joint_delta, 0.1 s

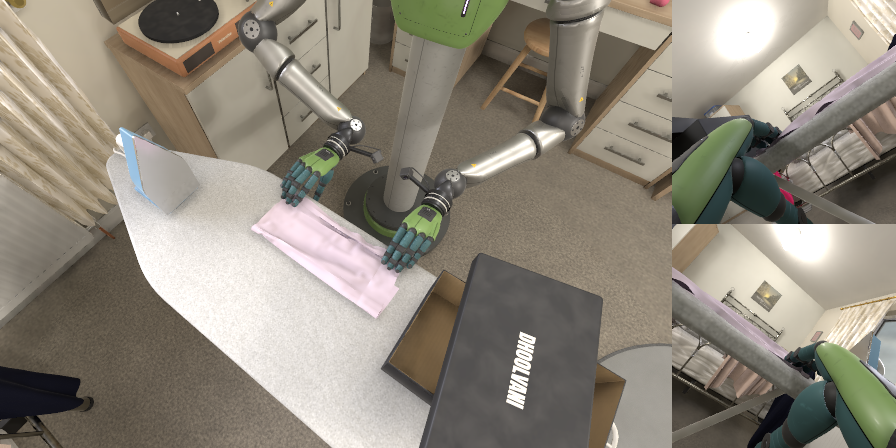R joints 53 28 -107 99 -38 -90 115, 556 -94 846, 76 -9 -64, 64 -6 76, 96, tips 15 -12 123, 21 106 124, 4 106 126, -13 107 122, -28 104 102. L joints 4 26 -32 98 -67 -27 93, 582 163 845, 77 -8 -63, -63 5 -78, 96, tips 15 12 123, 21 -106 124, 4 -106 125, -13 -107 122, -28 -104 102. Camera 900 217 1588, -39 -25 -89, -51 86 -2

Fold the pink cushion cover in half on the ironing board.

R500500500501500500500500t500500500i500500500m500500500r500499500l500501501 L499500500501500500500500t500500500i500501500m500501500r500501500l500500500
